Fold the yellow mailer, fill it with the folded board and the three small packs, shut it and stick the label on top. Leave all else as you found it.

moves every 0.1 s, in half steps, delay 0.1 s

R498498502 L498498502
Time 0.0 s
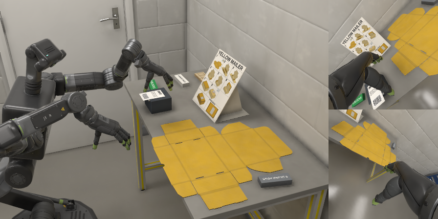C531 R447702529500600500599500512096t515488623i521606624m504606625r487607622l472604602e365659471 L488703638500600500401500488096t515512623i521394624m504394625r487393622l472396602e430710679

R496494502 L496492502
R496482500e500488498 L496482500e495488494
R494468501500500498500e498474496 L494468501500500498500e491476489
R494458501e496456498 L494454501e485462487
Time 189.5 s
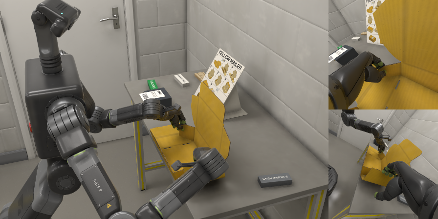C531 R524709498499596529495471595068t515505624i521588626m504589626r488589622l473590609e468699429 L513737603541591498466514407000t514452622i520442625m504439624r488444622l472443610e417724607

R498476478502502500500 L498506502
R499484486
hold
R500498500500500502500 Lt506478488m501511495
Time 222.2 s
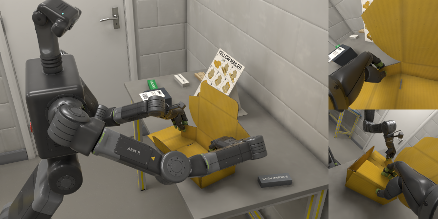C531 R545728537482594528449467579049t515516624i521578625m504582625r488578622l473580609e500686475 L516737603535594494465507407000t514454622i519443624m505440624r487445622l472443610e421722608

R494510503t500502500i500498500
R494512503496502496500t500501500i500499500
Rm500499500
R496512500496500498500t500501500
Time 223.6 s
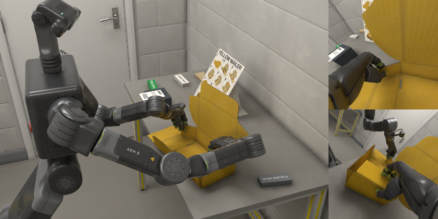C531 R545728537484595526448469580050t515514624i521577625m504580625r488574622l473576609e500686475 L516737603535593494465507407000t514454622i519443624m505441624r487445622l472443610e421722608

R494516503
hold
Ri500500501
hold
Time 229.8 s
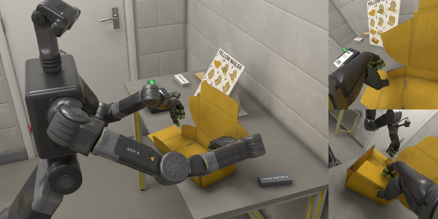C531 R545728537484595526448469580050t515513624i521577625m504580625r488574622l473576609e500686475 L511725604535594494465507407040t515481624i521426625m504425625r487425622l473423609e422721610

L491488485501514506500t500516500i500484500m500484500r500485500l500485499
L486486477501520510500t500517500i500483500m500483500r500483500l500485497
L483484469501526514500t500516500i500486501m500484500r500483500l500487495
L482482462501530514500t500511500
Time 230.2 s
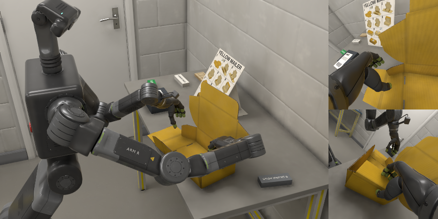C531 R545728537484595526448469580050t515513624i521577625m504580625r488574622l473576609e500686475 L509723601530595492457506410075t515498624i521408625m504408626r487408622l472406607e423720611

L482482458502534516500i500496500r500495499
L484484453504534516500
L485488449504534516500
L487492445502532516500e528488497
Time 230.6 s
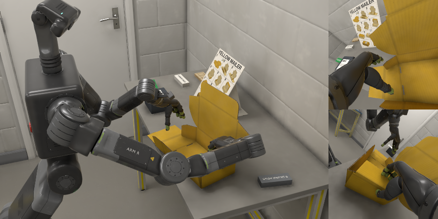C531 R545728537484595526448469580050t515513624i521577625m504580625r488574622l473576609e500686475 L505720593518598488438502422095t515509624i521399626m504398625r487397622l472398604e426719611

L488494439502532518500e537480507
L489494431502532520500e552462521
L492496420502530520500e575432547
L494500420502528522500e583420544
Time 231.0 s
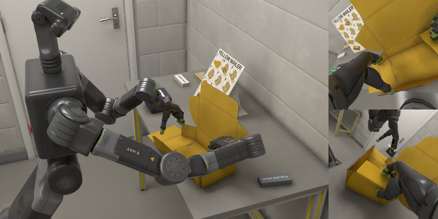C531 R545728537484595526448469580050t515513624i521577625m504580625r488574622l473576609e500686475 L502719580503599488422495438096t515509624i521398625m504398625r487397621l472398604e433715613

L495504430502528522500e570436515
L498508440502528522500e552456493
L500526458500524516500e528476497
L502548476497518510500
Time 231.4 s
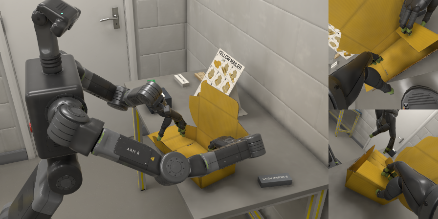C531 R545728537484595526448469580050t515513624i521577625m504580625r488574622l473576609e500686475 L501720565487599491413484454096t515509624i521398625m504398625r487397621l472398604e447702617

L501568490497510506500
L500576496496506504500
L500570500
L502560504
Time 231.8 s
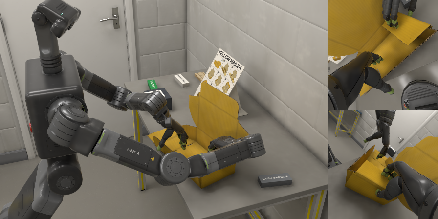C531 R545728537484595526448469580050t515513624i521577625m504580625r488574622l473576609e500686475 L501732562480598492410478462096t515509624i521398625m504398625r487397621l472398604e446704617

L500540504
L500526502
L500510502500500500500
hold
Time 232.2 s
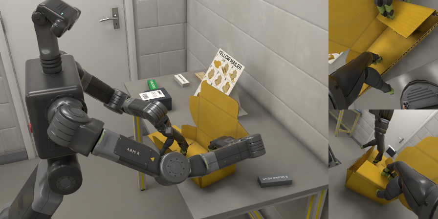C531 R545728537484595526448469580050t515513624i521577625m504580625r488574622l473576609e500686475 L502741562480598491410478462096t515509624i521398625m504398625r487397621l472398604e442707617

hold
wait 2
L498500500
L498506500
L498510502
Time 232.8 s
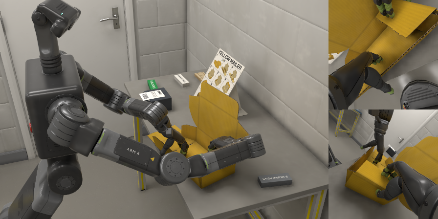C531 R545728537484595526448469580050t515513624i521577625m504580625r488574622l473576609e500686475 L502742562479597492410478462096t515509624i521398625m504398625r487397621l472398604e442707617

L498514502
L498516502
L498518502
L496520502
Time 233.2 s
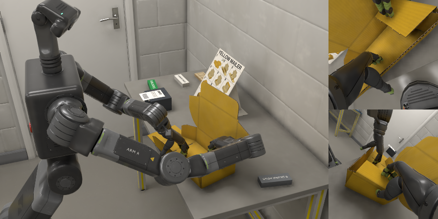C531 R545728537484595526448469580050t515513624i521577625m504580625r488574622l473576609e500686475 L502743562481598492410479462095t515509624i521398625m504400625r487397621l472398604e442707617

L494520503m501496501
L494520503
Lm501495502
Li500499500m501494502
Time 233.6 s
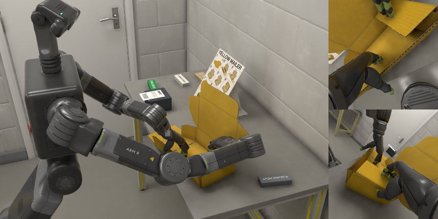C531 R545728537484595526449469580050t515513624i521577625m504580625r488574622l473576609e500686475 L502743562483598493409481462094t515509624i521398625m504401624r487397621l472398604e441708617

Lm501493502
Lm501492501
Lm501491501
L494522501
L494524503m501490501
R496516502498500500500 Lm501489501
hold
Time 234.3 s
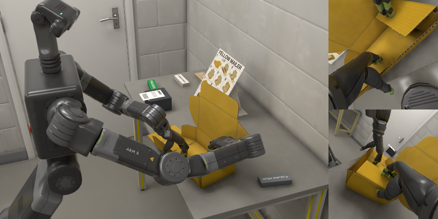C531 R545728537484595526449469580050t515513624i520577625m504580625r488574622l473576609e500686475 L502743562483598493409482462094t515508624i521398625m504401625r487397621l472398604e441708617

R496516504 Lm501488501
R496514504498498500500 Lm501487501
hold
L496524502m501486500
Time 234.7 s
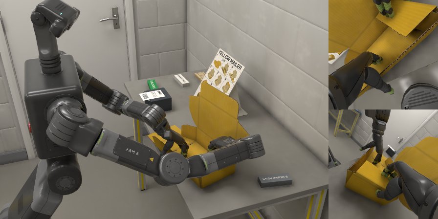C531 R544728537484595527449468580050t514513624i520576625m504580625r488574622l473576609e500687475 L502743562484598493409482462094t515508624i521398625m504401625r487397621l472398604e441708617

R496512504498500500500 Lm501485500
hold
Lm502484499
R498512504500498502500 Lm502483499
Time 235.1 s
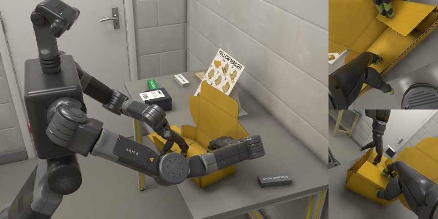C531 R544728537483595528449467580051t514512624i520577625m504579625r488574622l473576609e500687475 L502743562484598493409483462094t515508624i521398625m504401626r487397621l472398604e441708617

L496524502
R497510506 Lm502482499
Lm502482498
R498508504500500502500 Lm502482498
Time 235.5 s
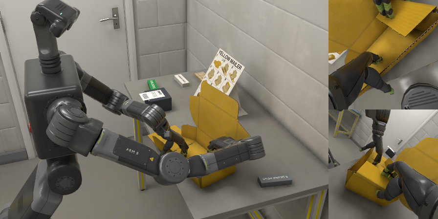C531 R544728537482594529449466579052t514511624i521577625m504579625r488574622l473576609e500687475 L502743562484598493409483462094t515508624i521398625m504400626r487397621l472398604e441708617

Lm502481498
R499508506 L498522504
R497508506500500502500 Lm502481497
Lm502480497
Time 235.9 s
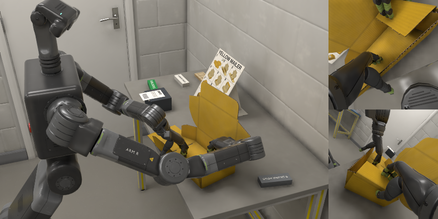C531 R544728537482594529449466579052t514511624i521577626m504579625r488574622l473576609e500687475 L502743562484598493409482462095t515508624i521398625m504400626r487397621l472398604e441708617

R499506506502500502500
hold
Lm502479497
hold
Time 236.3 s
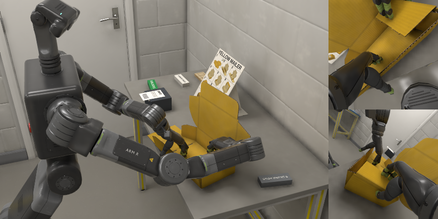C531 R544728538482594530450465579053t514510624i521577626m504579625r488574622l473576609e500687475 L502743562483598493409482462095t515508624i521398625m504399625r487397621l472398604e441708617

R499504506502498504500
Lm503479496
R499504508 Lm503478496
hold
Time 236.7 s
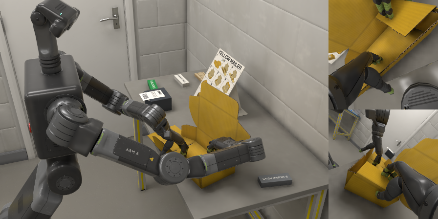C531 R544728538481593531449463578054t514509624i521577626m504580625r488574622l473576609e500687476 L502743562483598493409482462095t515508624i521398625m504399625r487397621l472398604e441708617

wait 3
Lm503478496
hold
hold
Lt503490501m501487499
Lt504480502
Lt504466502
Lt503471500
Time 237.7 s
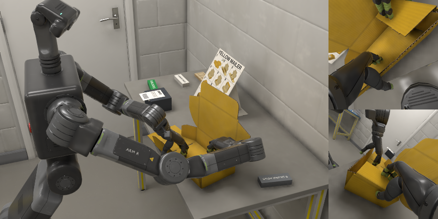C531 R544728538480593531449464578054t514509624i521577626m504580625r488574622l473576609e500687476 L502743562483598493409482462080t518493626i521398625m504400625r487397621l472398604e441708617

Lt502474498
R497504508 Lt502477496
Lt503472492
R499504506 Lt502476491
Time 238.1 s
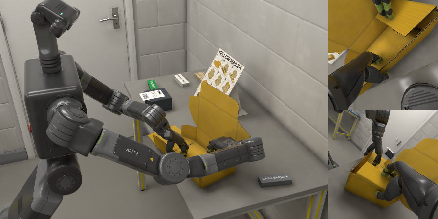C531 R543728538481593531449464578055t514508624i521577626m504580625r488574622l473576609e500687476 L502743562483598493409482462046t521459624i521398625m504400625r487397621l472398604e441708617

Lt500485494m502486499
R499504508 Lt498494497
Lt497502499
hold
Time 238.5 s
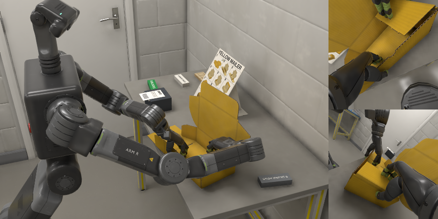C531 R543728538481593531449464578055t513508624i521577626m504580625r488574622l473576609e500687476 L502743561483598493409482462042t520454623i521398625m503398624r487397621l472398604e441708617

Lt496506502
L498522504t496504501
Lt497502499
L496522502t500501500m501492500
